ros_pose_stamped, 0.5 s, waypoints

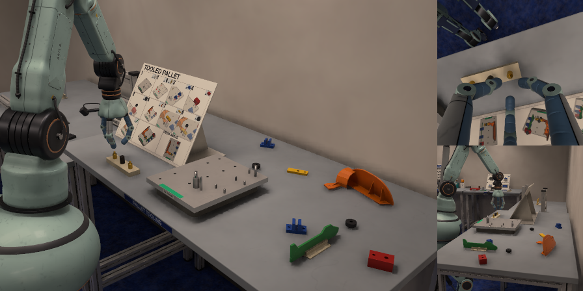R 352 77 75, 0 -1 -100, 94 34 -1, 33, tips 0 -25 147, 21 12 146, -21 12 146. Base. Camera -710 -791 612, 84 39 -38, 43 -90 1
pose: {position: {x: 0.3521, y: 0.0767, z: 0.0753}, orientation: {x: 0.575, y: 0.818, z: -0.005, w: 0.000}}
gripper: {position: 0.0332}
thumb: {thumb_x: 0.0000, thumb_y: -0.0248, thumb_z: 0.1466}
index: {index_x: 0.0212, index_y: 0.0123, index_z: 0.1464}
middle: {middle_x: -0.0212, middle_y: 0.0123, middle_z: 0.1464}
base: {forward: 0.0000, left: 0.0000, turn_left: 0.000}

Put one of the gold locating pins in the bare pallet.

pose: {position: {x: 0.3440, y: 0.0813, z: 0.0358}, orientation: {x: 0.575, y: 0.818, z: -0.004, w: 0.000}}
gripper: {position: 0.0341}
thumb: {thumb_x: 0.0000, thumb_y: -0.0251, thumb_z: 0.1467}
index: {index_x: 0.0216, index_y: 0.0127, index_z: 0.1465}
middle: {middle_x: -0.0217, middle_y: 0.0126, middle_z: 0.1465}
